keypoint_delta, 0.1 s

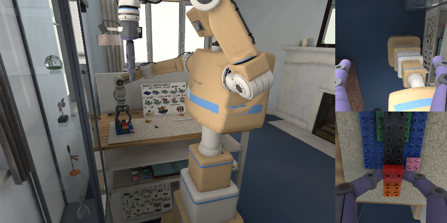R -313 556 1234, 1 100 3, 96 -2 30, 25, tips 0 -18 144, 0 23 145. L -116 96 603, -4 100 -1, -24 0 97, 126, tips 0 75 146, 0 -74 147. Base. Camera 641, 0 35 94, 100 1 0

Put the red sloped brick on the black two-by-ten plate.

R500501500514501503487501495t500506498i500490498 L499500501500500500500500500 B500500500
